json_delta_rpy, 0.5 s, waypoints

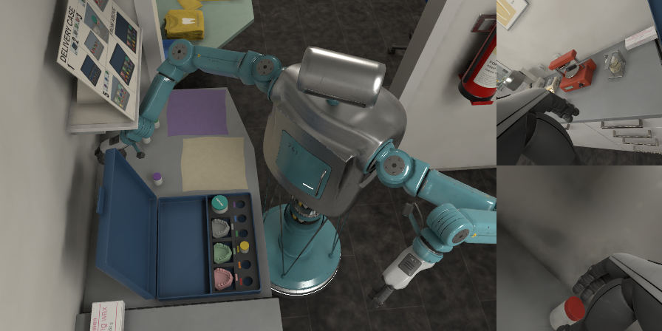R 502 -564 42, 12 -10 -99, 76 -63 16, 48, tips 15 15 125, 21 78 126, 4 78 126. L 329 415 419, 0 0 -100, -100 0 0, 96, tips 15 12 123, 21 -106 124, 4 -106 125. Base. Camera 827 399 1454, -40 -36 -84, -71 70 4

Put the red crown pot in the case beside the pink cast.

{"right": {"position": {"x": 0.3, "y": -0.1, "z": -4.2}, "rotation": {"roll": -0.1, "pitch": -0.1, "yaw": 0.0}, "grip": 0.38, "thumb": {"thumb_x": 0.0, "thumb_y": 6.3, "thumb_z": 0.0}, "index": {"index_x": 0.0, "index_y": -6.0, "index_z": 0.0}, "middle": {"middle_x": 0.0, "middle_y": -5.3, "middle_z": 0.0}}}
